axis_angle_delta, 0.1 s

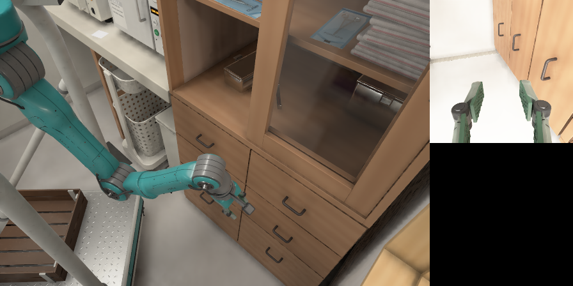R 891 -200 -16, 37 8 -93, 64 70 31, 47. Camera 807 -660 817, 2 66 -75, 100 -2 0

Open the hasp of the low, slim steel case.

position: -0.6 5.0 0.6; rotation: 0.14 -0.44 0.89 6.8; gripper: 3.8
